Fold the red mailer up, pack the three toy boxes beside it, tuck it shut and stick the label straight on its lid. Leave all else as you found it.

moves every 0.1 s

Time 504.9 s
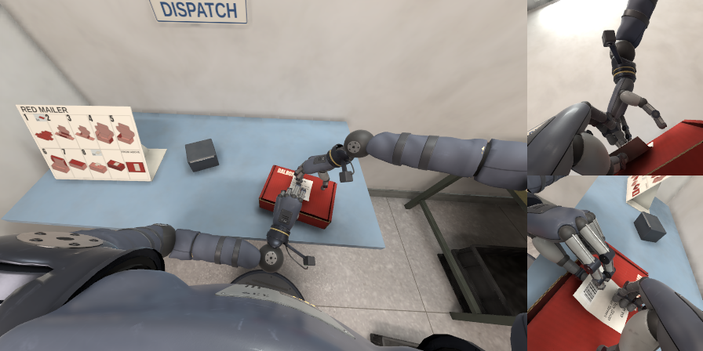C555 R543633335512599490407514534066t515507624i521589625m503587625r488588622l472590609e613549285 L529629324534545582483589458018t515472624i524439625m506439625r490460564l478460557e428622283

Ri500499500 L498501496t501500500r500500502l500500502
R501504499i500498500 L498500493t501499500r500500502
L497499491t501498500e498500500
R501503499 L496499490t500497500
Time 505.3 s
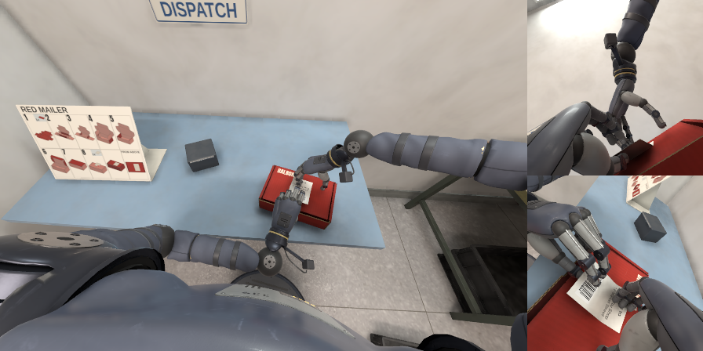C555 R543633335512599490407514533065t515507624i521587625m505585625r488588622l472590609e613549285 L528629321534545582483589458018t516472625i524439625m506439625r490460566l478461559e427622282

Rm499503501 L496499489t500496500
Rm498503501 L496499488t500496500
L495498487t500496499
Rm498504501 L496497489
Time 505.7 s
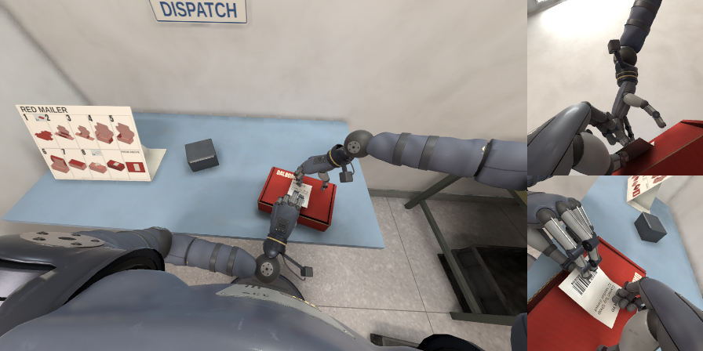C555 R543633335512599490407514533065t515507624i521587625m504585625r488588622l472590609e613549284 L526628316534545582483589458016t516469625i524439625m506439625r490460566l478461559e426622281

L497497490
L497498492t499497499
Rm499504501 L497499494
Lt499499500
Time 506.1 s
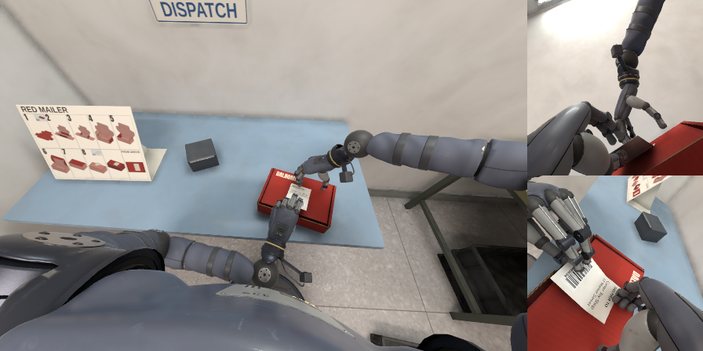C555 R543633335512599490407515533065t515507624i521587625m504586625r488588622l472590609e613549285 L525627314534545582483589458013t515467624i524439625m506439625r490460566l478461559e425623279

hold
Rm499504501
Lt500501500
Rm499505502
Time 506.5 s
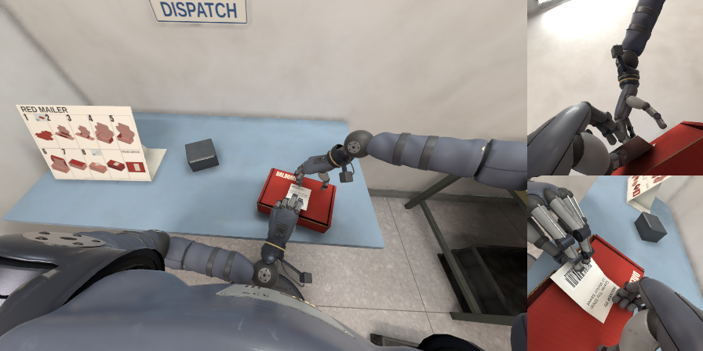C555 R543633335512599490407515533065t515507624i521587625m504586625r488588622l472590609e613549285 L525627314534545582483589458013t515467624i524439625m506439625r490460566l478461559e425623279

Lt500502500
L501500501
hold
Rm499506501 Lt501501501
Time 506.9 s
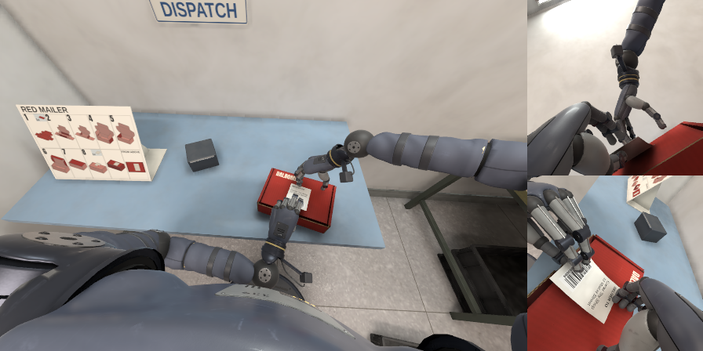C555 R543632335512599490407514533065t515507624i521587625m504586626r488588622l472590609e613549285 L526627314534545582483589458015t515469624i524439625m506439625r490460566l478461559e425623279

hold
hold
hold
Lt500498500m500501500
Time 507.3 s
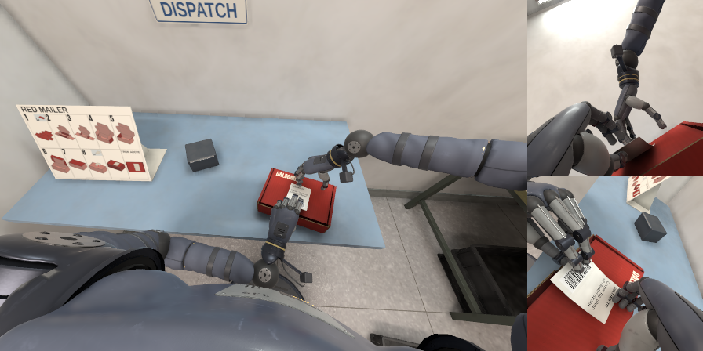C555 R543632335512599490407514533065t515507624i521587625m504586626r488588622l472590609e613549285 L526627314534545582483589458016t515469625i524439625m506439625r490460566l478461559e425623279

Rm499507501 Li500504500m500505500
hold
Li500505500m500506500
Li500505500m500506500
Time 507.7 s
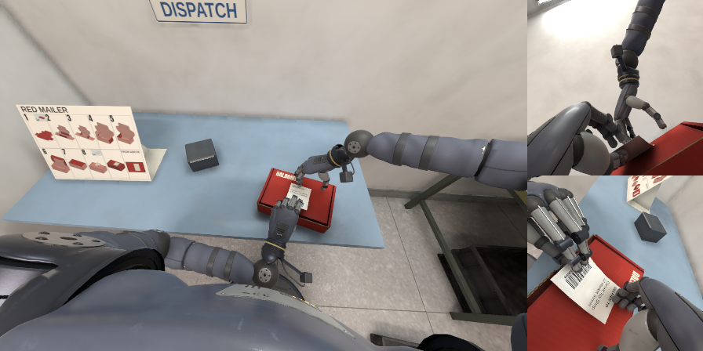C555 R543632335512599490407514533065t515507624i521587625m504587626r488588622l472590609e613549285 L526627314534545582483589458009t515468625i524443625m506444626r490460566l478461559e425623279

Li500505500m500506500
Rm499507500 Li500505500
Lt500496499i499501500m500501499
Lt500491498i499501499m500502498r500500498l501500499
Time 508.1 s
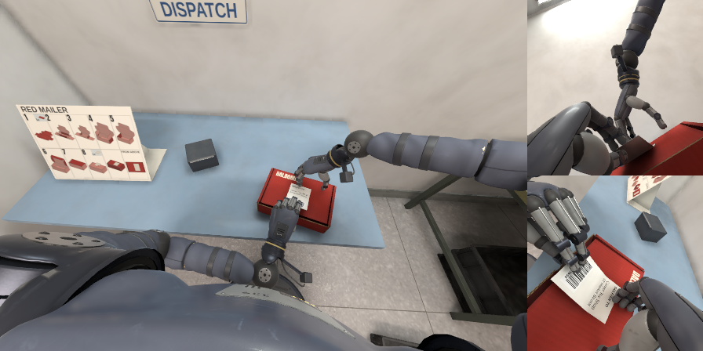C555 R543632335512599490407514533066t515507624i521587625m504587625r488588622l472590609e613549285 L526627314534545582483589458003t515466625i524447625m506449625r490460566l478461559e425623279

Lt500490497i499502498m500502498r500500497l501500497
hold
Lt501493498m499504499r500500497
Li500502500r500500497l500500498
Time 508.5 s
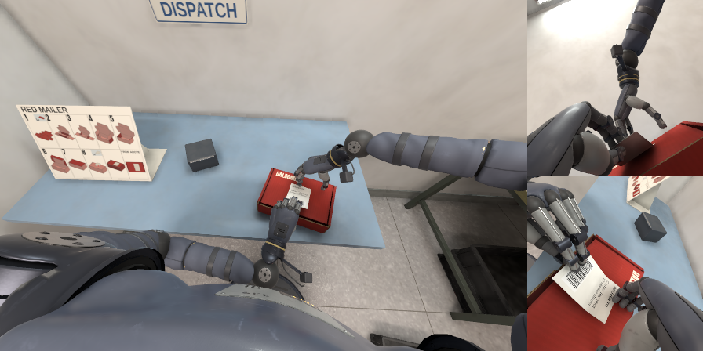C555 R543632335512599490407514533066t515507624i521587625m504588625r488588622l472590609e613549285 L526627314534545582483589458000t515462624i523448624m506450625r490460562l479461556e425623279

Rm500506501 Ll500500498
Lr500500497l500499498
L500499501501500499500i499503499m500504498l501499498
Ri499501500 L501498501503500499500r500499497l500499498
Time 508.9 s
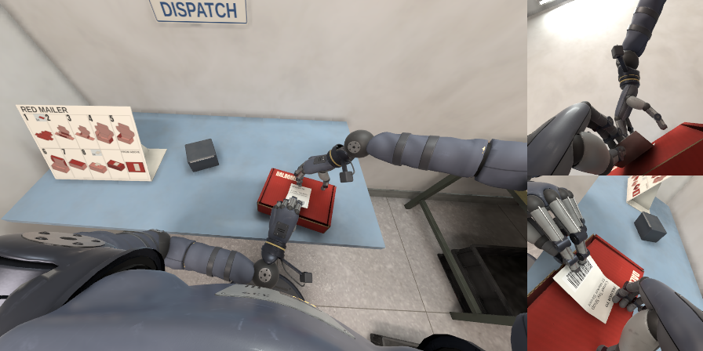C555 R543632335512599490407514534066t515507624i521587625m504588625r488588622l472590609e613549285 L526627314535544583484590459000t515462624i523449625m506450625r490460559l479460554e425623279

L501497501504500498500l500499498
Rm500506502 L500497502504500498500t500493498r500499498
L500496503504500498500r500499498l500499498
L500496503505500498500
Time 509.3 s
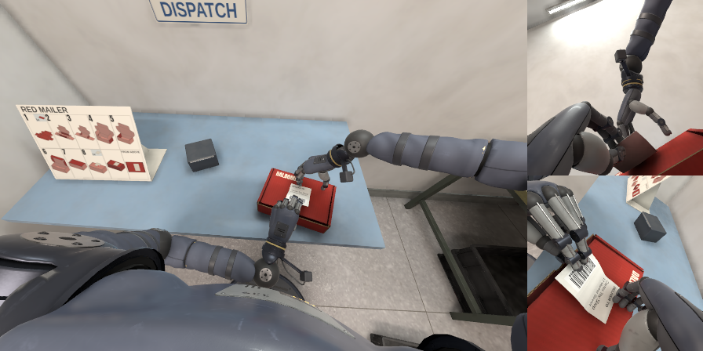C555 R543632335512599490407514534066t515507624i520587625m504587626r488588622l472590609e613549285 L526625315536538585486593465000t515462624i523449625m506450625r490459557l478458551e426623280

L500496502505500498500
L500497502505500498500r500498499
Ri501500501m499506501 L501496503505500498500
R500503500 L501496503505500498500
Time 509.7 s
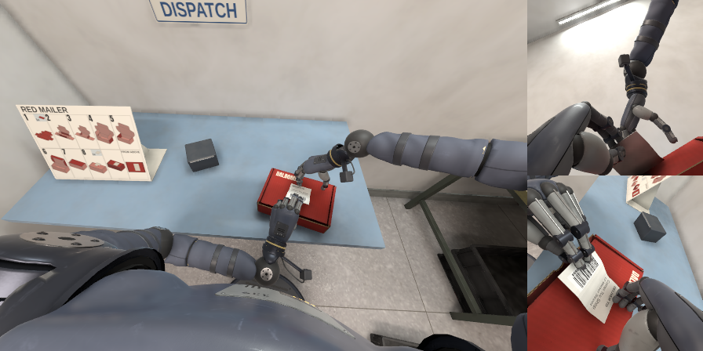C555 R543632335512599490407514534066t515507624i521587626m504587626r488588622l472590609e613549285 L526623316537530588489595472000t515462624i523449625m506450625r490457556l478458551e426623281

L501497503505500498500
L500497502504500498500
L500496502504500498500
Ri500500499m499505500 L500497502504500498500
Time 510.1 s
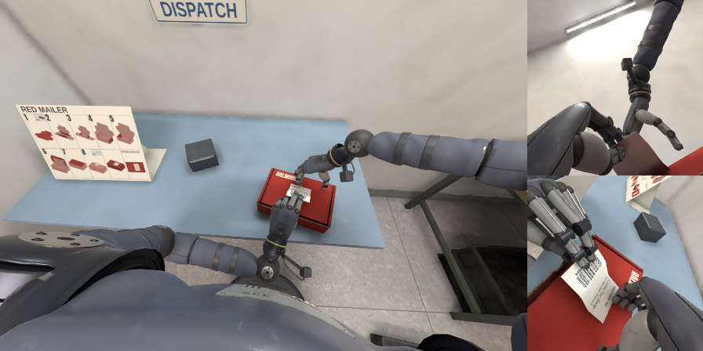C555 R543632335511599490407514534066t515507624i521587626m504589626r488588622l472590609e613549284 L526621316537523590492597479000t515462624i523449625m506450625r490457556l478458551e427622282

L500497502
L500498501501500499500
R501503500m500503500
L500500500
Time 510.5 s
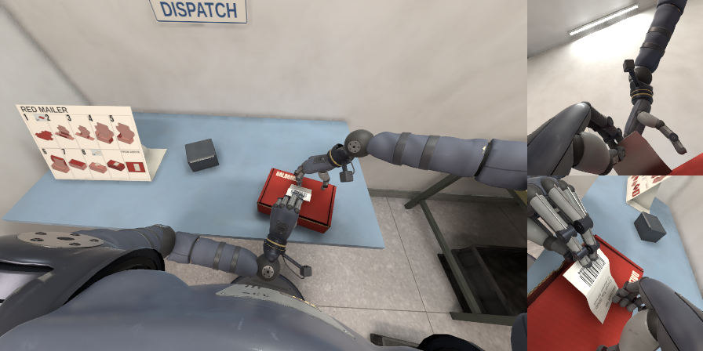C555 R543632335512599490407514534067t515507624i521587625m503589625r488588622l472590609e613549285 L527621317538521590493598480000t515462624i523449625m506450625r490457556l478458551e427622282

hold
R500503500m500502500
R501502500m500501500
R501500501
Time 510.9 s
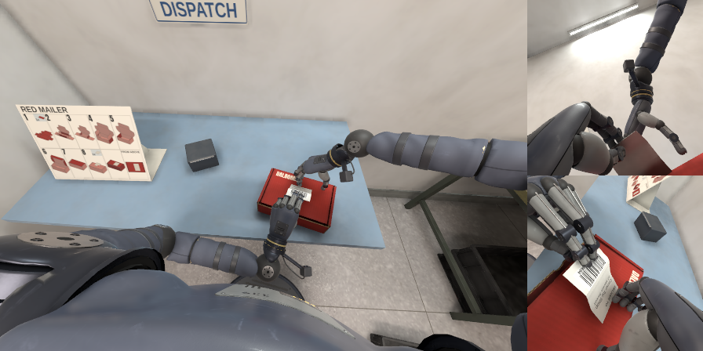C555 R543632335512599490407515534067t515507624i521587625m504590625r488588622l472590609e613549284 L527621317538521590493598480000t515462624i523449625m506450625r490457556l478458551e427622282

R501497501m500500501 L500499501501500500500
R501494502 L500498501
R500492502m500498500 L500497502
R500492501 L501497503501500500500
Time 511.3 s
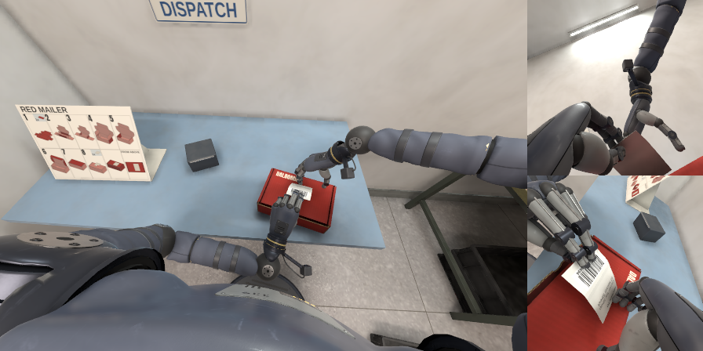C555 R543630336512599489407515534066t515507624i521587625m504589626r488588622l472590609e613548284 L527620317538520590493598481000t515462624i523449625m506450625r490457556l478458551e427622282

R500492499m500498499 L501497504
R499493498m500499500 L502499505m500505497
R498494497m500499500 L502500505
R498494495 L502502505499500500500
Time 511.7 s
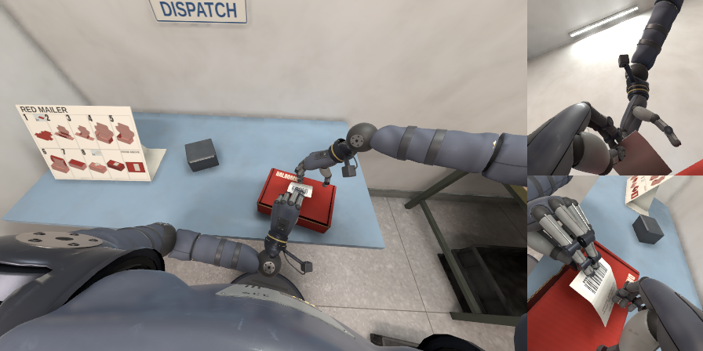C555 R543627334512599489407515534066t515507624i521587625m504587625r488588622l472590609e613546284 L527619319538520590493598482000t515462624i523449625m507451624r490457556l478458551e428622283

R498495494 L502503505
R498497495 L502503505e503499505
R498499497 L502504503
L501505502
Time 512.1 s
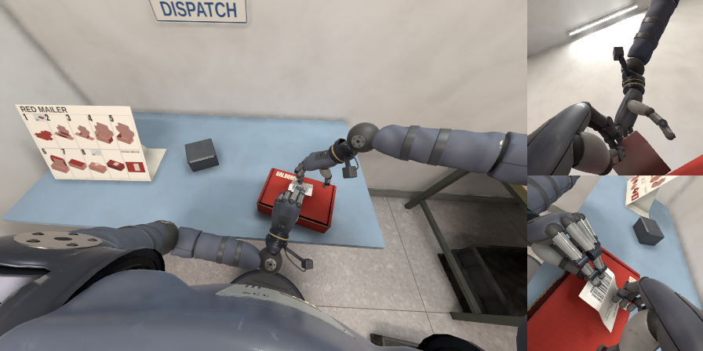C555 R542626333513599489407515534066t515507624i521587625m504587625r488588622l472590609e614545283 L528621321538520590493598481000t515462624i523449625m507451624r490457556l478458551e429621285

L500505502
R500500499 L500504501
hold
hold
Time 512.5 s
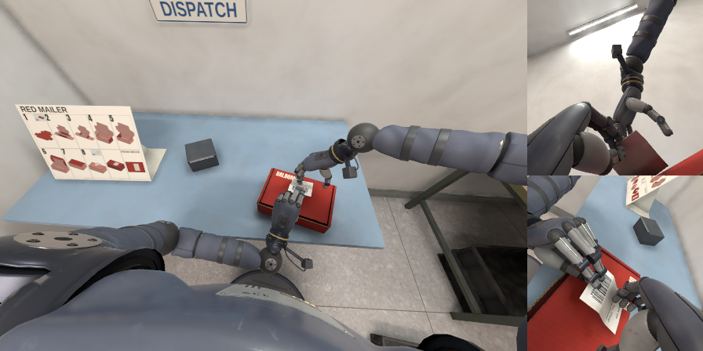C555 R542626333513599489407515534066t515507624i521587625m504587625r488588622l472590609e614545283 L528622321538520590493598481000t515462624i523449625m507451624r490457556l478458551e429622285

hold
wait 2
L499500499
hold
hold
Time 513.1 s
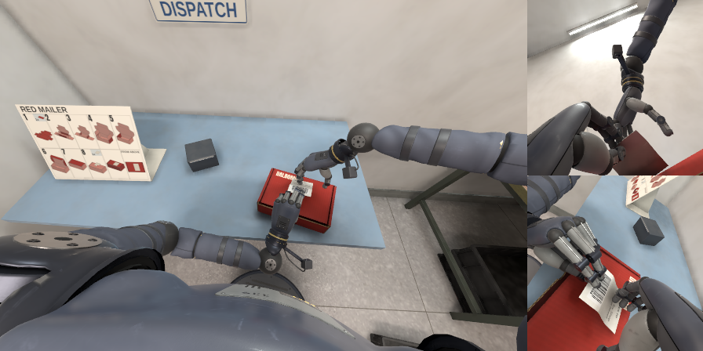C555 R542626333512599489407515534066t515507624i521587625m504587625r488588622l472590609e614545283 L528622321538520590493598481000t515462624i523449625m507451624r490457556l478458551e429622284

hold
L499501500499500500500
L499502500
L499503499498499501500
L499504499497499501500
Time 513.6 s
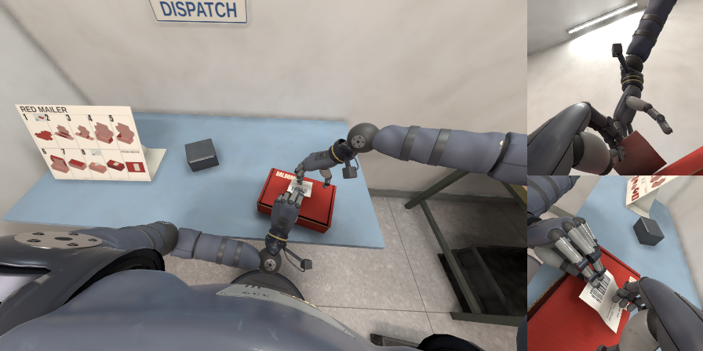C555 R542626333513599489407515534066t515507624i521587625m504587625r488588622l472590609e614545283 L528623321537522590492598479000t515462624i523449625m507451624r490457556l478458551e429622284

L499504499496499502500
L499505499496499502500
R500501500 L499505498495500502500t501494498i499503499m499504498
R500502501 L499504498494500502500
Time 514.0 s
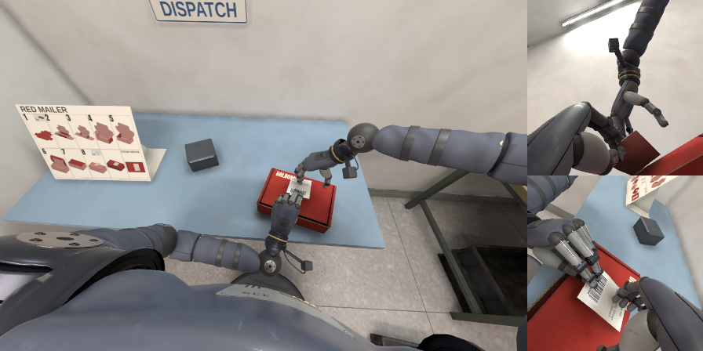C555 R542626333512599489407515534066t515507624i521587625m504587625r488588622l472590609e614545283 L527625320536529589490596473000t515462624i523449625m507451624r490457556l478458551e428622283

R500504501 L499503499493500503500
R499504501 L500503498493500503500
R499505500 L500504498493500503500
R500505500e498500502 L499504498494500503500
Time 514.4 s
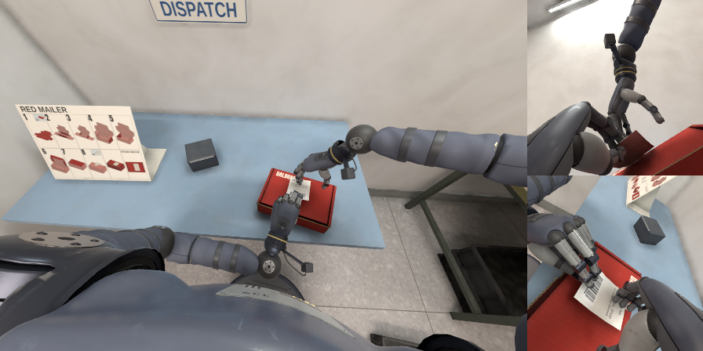C555 R542628333512599489407515533066t515507624i521587625m504587625r488588622l472590609e613546284 L527627320534539585486592463000t515462624i523449625m507451624r490457556l478458551e427623281

R500506500 L499503499494500502500
R500505501 L500503499494500502500
R500506500 L500503499496500502500
R501505500 L500501500497500501500
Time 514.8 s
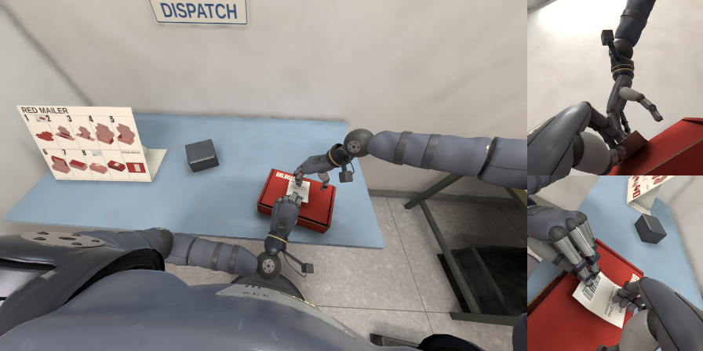C555 R542631333513599489407515534066t515507624i521587625m504587625r488588622l472590609e613548284 L527630319533547582483588456000t515462624i523449625m507451624r490457556l478458551e426623280

R501505500 L500501500498500501500
R501504501
R500503501
R500502500
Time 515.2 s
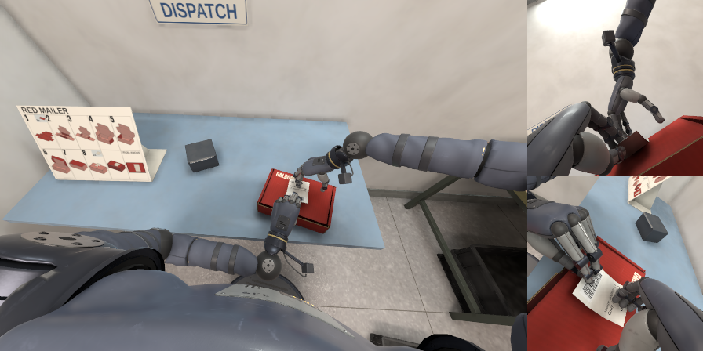C555 R542633333512599489407515533065t515507624i521587625m504587625r488588622l472590609e613549284 L527630319532549581482587455000t515462624i523449625m507451624r490457556l478458551e426623280

R500502500
hold
hold
R500499500 Lt501489496i499505498m499506497l500500501
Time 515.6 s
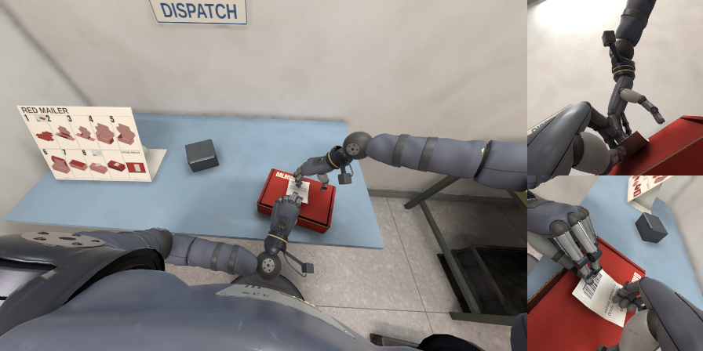C555 R542633333512599490407515534065t515507624i521587625m504586625r488588622l472590609e613549284 L527630319532549581482587455000t515462624i523449625m507451624r490457556l478458551e426623280

R500498500m500501501 Lt502485495i499507497m499507496
R500496500
R500495500 Lm499508496
R500495500 L500499500500501500500
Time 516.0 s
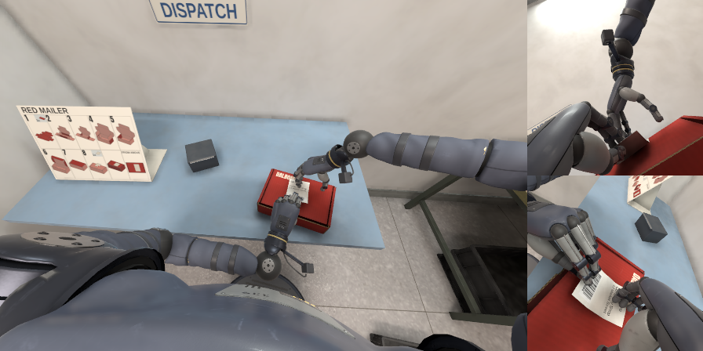C555 R542632333512599489407515534066t515507624i521587625m504587626r488588622l472590609e613549284 L527630319532549581482587455000t516461624i523449625m507451624r490457556l478458551e426623280

R500496500 Lm498508496l500500499
L500500500500502500500
R500499500 L499500500501503499500
L499499499501503499500
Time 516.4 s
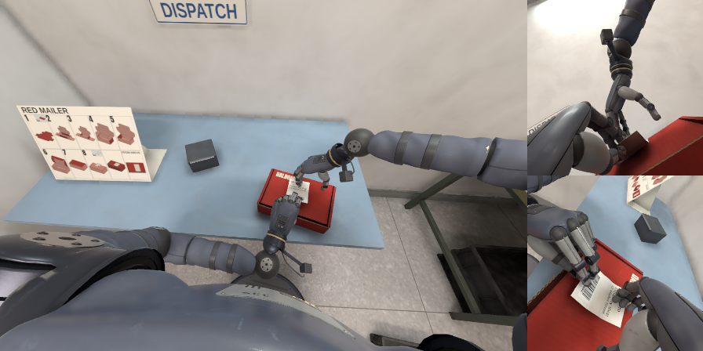C555 R542630333512599489407515534066t515507624i521587625m504587626r488588622l472590609e613548284 L527630319535548580481588456000t516461624i523449625m506452624r490457556l478458551e425622281

L499499499501503500500
L500499499500503500500
L500499500500503500500e497499506
hold
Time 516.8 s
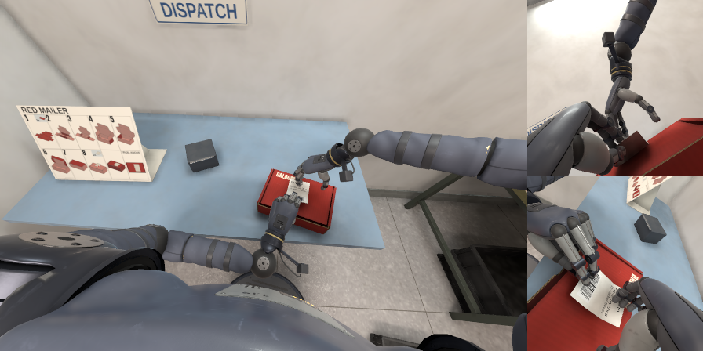C555 R542630334513599489407515534066t515507624i521587625m504587626r488588622l472590609e613548284 L527629319538548579480588457000t516461624i523449625m506452624r490457556l478458550e423621282

L499500500501501500500
hold
hold
hold
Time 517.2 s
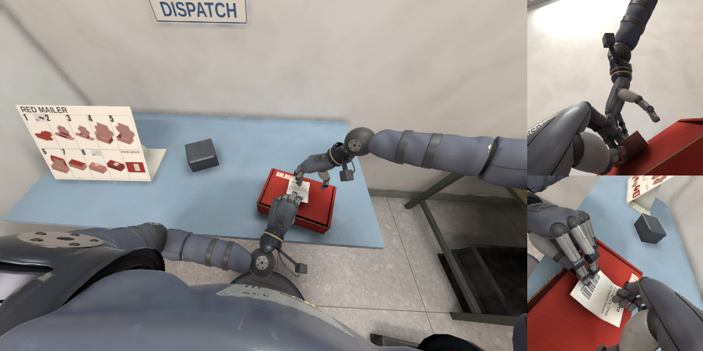C555 R542630334512599489407515534066t515507624i521587625m504587626r488588622l472590609e613548284 L527629319539547579479588458000t516461624i523449625m506452624r490457556l478458550e423620283

R502499498e501496499 L500500500
R505498497
R508497496
R509497494
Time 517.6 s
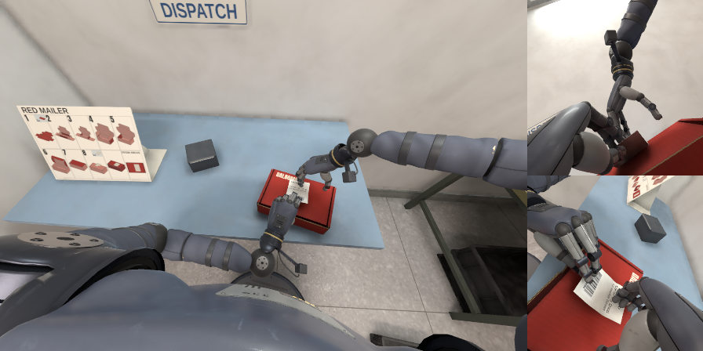C555 R544630332513599489407515534066t515507624i521587625m504587626r488588622l472590609e615547283 L527630319539547579479588458000t516461624i523449625m506452624r490457556l478458550e423621283

R510497494
R512498494
R512499493
R513500492
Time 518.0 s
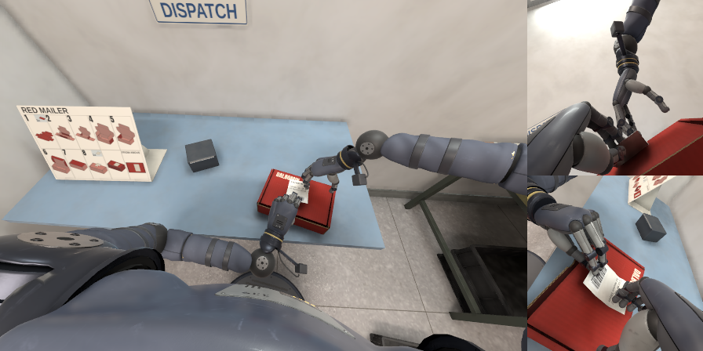C555 R549629330512599489407515534066t515507624i521587625m504587626r488588622l472590609e618547278 L527630319539547579479588458000t516461624i523449625m506452624r490457556l478458550e423621283

R514502491
R514503490 Lt500486495i498507497m499506497
R512503491e507499490
R509504493
